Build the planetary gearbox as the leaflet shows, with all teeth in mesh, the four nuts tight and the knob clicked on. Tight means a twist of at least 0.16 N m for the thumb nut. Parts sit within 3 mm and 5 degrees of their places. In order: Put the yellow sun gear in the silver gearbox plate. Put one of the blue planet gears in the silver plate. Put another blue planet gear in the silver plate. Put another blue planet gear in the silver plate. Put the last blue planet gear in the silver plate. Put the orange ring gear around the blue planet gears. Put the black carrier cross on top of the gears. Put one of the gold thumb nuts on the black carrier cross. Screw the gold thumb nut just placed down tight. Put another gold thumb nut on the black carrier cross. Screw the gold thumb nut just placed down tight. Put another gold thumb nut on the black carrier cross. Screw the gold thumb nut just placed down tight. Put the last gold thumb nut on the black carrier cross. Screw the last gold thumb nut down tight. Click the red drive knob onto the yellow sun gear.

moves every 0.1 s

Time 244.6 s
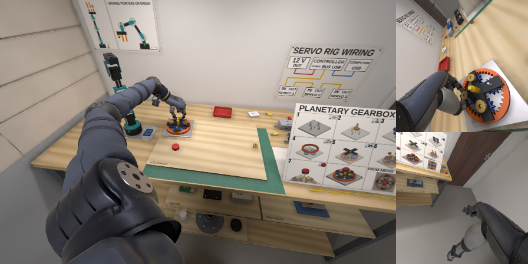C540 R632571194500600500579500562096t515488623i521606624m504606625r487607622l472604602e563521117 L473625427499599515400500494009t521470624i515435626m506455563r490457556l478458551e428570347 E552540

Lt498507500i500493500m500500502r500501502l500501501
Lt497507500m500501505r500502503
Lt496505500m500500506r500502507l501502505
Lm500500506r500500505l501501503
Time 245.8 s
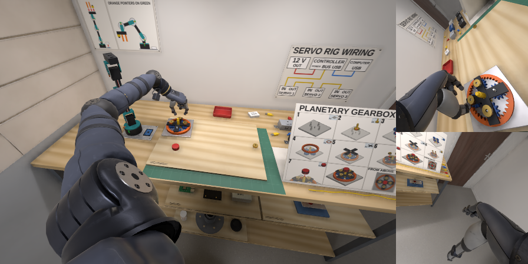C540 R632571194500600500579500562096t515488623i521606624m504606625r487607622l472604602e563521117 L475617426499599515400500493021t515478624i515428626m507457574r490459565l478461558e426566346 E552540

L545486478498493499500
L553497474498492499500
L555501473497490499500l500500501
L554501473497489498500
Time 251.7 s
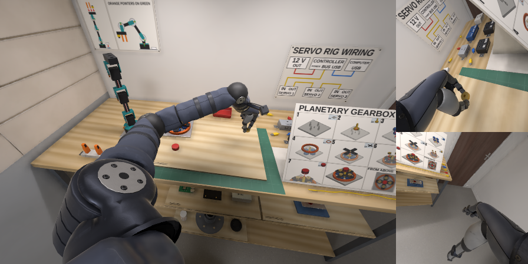C540 R632572194500600500579500562096t515488623i521606624m504606625r487607622l472604602e563521117 L550611387500600500424500436008t515470624i515439625m507455563r490459557l478459552e459584353 E552540

L439500517
L440500516500500500500
L440499516r499499499
L440497516
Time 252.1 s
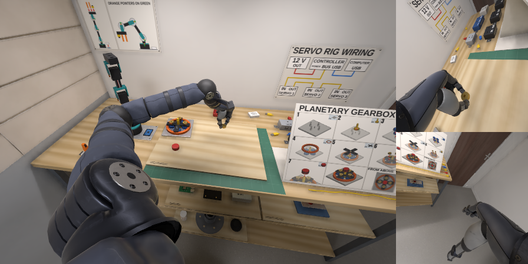C540 R632572194500600500579500562096t515488623i521606624m504606625r487607622l472604602e563521117 L525611394500600500424500436008t515470624i515439625m507455563r490458556l478458551e435574349 E552540

L440497516
L441499516
L440500516
L439500517e476453478
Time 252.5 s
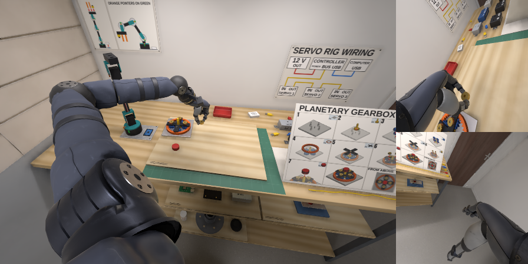C540 R632572194500600500579500562096t515488623i521606624m504606625r487607622l472604602e563521117 L499611401500600500423500436008t515470624i515439625m507455563r489458556l478458551e418552341 E552540

L439501519
L440503518
L447508515
L459517510
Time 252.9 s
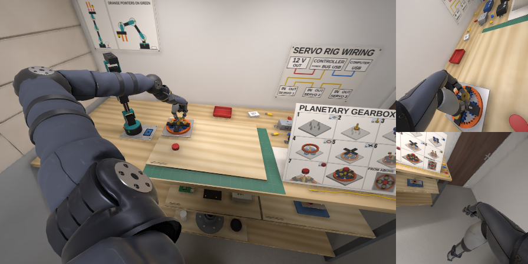C540 R632571194500600500579500562096t515488623i521606624m504606625r487607622l472604602e563521117 L478612408500600500424500435008t515470624i515439625m507455563r489458556l478458551e412541334 E552540

L475522506
L489522502
L498516500
L500508499
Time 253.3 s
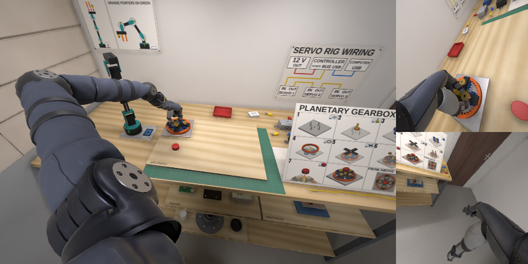C540 R632571194500600500579500562096t515488623i521606624m504606625r487607622l472604602e563521117 L471621409500600500424500436008t515470624i515439625m507455563r489458556l478458551e411543334 E552540

hold
hold
hold
L502500501
L503501501
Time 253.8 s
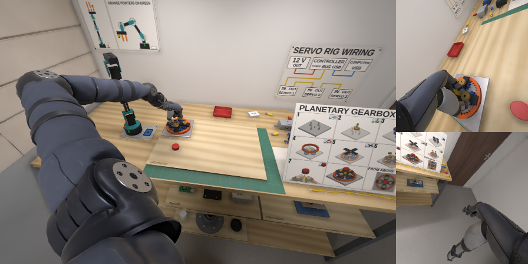C540 R632571194500600500579500562096t515488623i521606624m504606625r487607622l472604602e563521117 L471621409500600500424500436008t515470624i515439625m507455563r489458556l478458551e411543334 E552540

L502502500
L501503500
L501504500
L500504500500502500500
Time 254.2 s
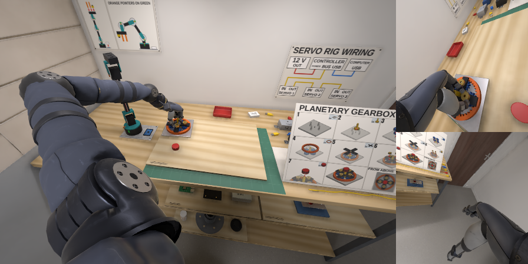C540 R632571194500600500579500562096t515488623i521606624m504606625r487607622l472604602e563521117 L472623409500600500423500436008t515470624i515439625m507455563r489458556l478458551e412544335 E552540

L500504500500514500500
L500502500500528500500
L502501499500535499500
L502500499500536499500
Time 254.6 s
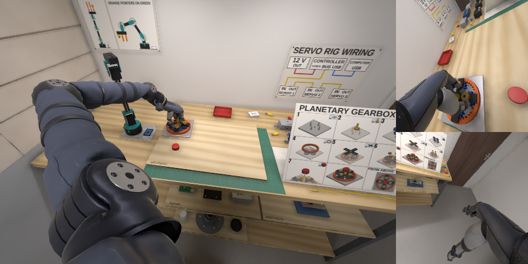C540 R632571194500600500579500562096t515488623i521606624m504606625r487607622l472604602e563521117 L472624409500600500407500464008t515471624i515439625m507455563r489458556l478458551e414550337 E552540

L502500499500536500500
L502500499500533500500
L501500499500521500500
hold
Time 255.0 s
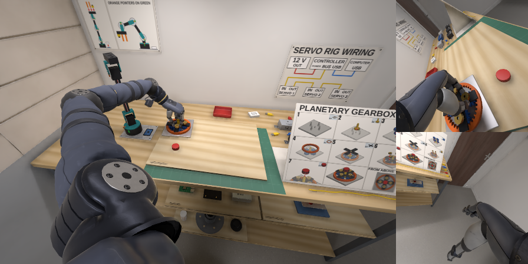C540 R632571194500600500579500562096t515488623i521606624m504606625r487607622l472604602e563521116 L472624409501600500400501507009t515471624i516440625m507455563r489458556l478458551e421558343 E552540

L501500499500502501500
hold
Lt502488497r500499500
Lt502491498i501507498
Lt500497499i500502499r500500499
Lt500501500i500499500r500501500
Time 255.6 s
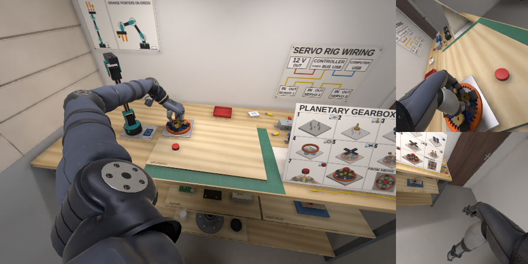C540 R632571194500600500579500562096t515488623i521606624m504606625r487607622l472604602e563521117 L472624409500600500400500509009t515472624i516440625m507455563r490457556l478458551e421559343 E552540

Lt500502500i500498500
Lt500502500i500496500
Lt500503500i499495500
L499500500t500503500i499494500m500502503r500500503l500501504
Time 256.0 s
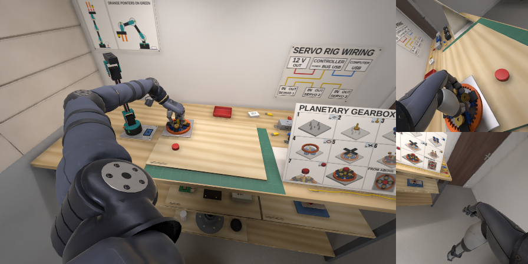C540 R632571194500600500579500562096t515488623i521606624m504606625r487607622l472604602e563521117 L473624409500600500400500509015t515475625i515436625m507455563r490458556l478458551e421559343 E552540

Lt500502500m500502505r500501503l500501503
L499500500t500499500m499501507r500501507l501502506
L498502500l501501503
L497503498l500500503
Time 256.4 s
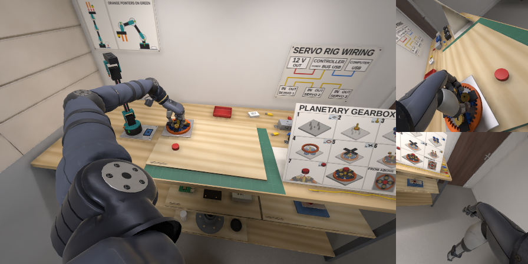C540 R632571194500600500579500562096t515488623i521606624m504606625r487607622l472604602e563521117 L472624409500600500400500509017t515476625i515431625m506457570r490459562l478461557e421559343 E552540

L503502490t500499500m500500502r500500502l500500502
L509500484m500500502r500500502
L508499492m500500502
L504500506m500500502r500500502l501500501
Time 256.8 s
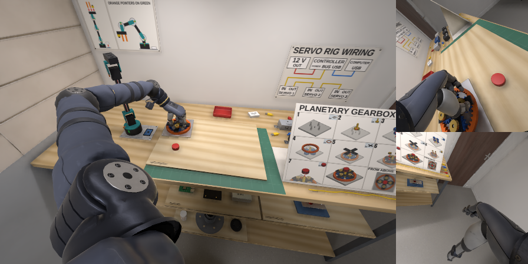C540 R632571194500600500579500562096t515488623i521606624m504606625r487607622l472604602e563521117 L474624405500600500400500509016t515475625i515431625m506457572r490459565l478461559e419557342 E552540

L502501514m500500502
L503501515
L505501515t495497499m500499502
L505500513t494494499
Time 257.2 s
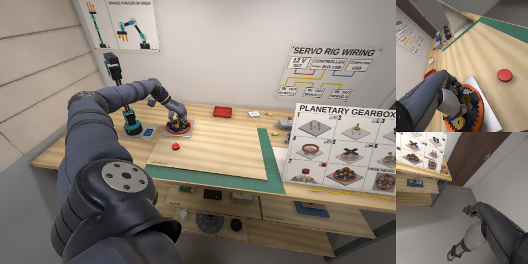C540 R632571194500600500579500562096t515488623i521606624m504606625r487607622l472604602e563521117 L475625410500600500400500509021t517480625i515431625m506457573r490459566l479461559e424561345 E552540

L490500509t496492498m500499501
L475500504500500500500
L476499497t501499500
L489500490t501502501
